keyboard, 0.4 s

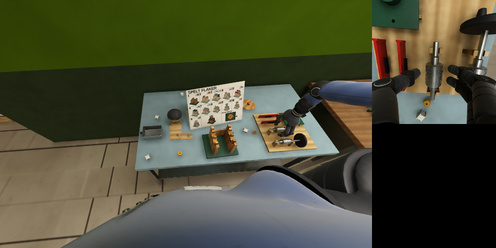R 652 833 496, 0 100 0, 8 0 -100, 62, tips 0 -43 176, 15 42 178, -15 41 178. Base. Camera 894, -1 84 54, 100 1 0

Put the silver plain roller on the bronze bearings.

> x10 thumb 0 4 0 index 0 -5 0 middle 0 -5 0
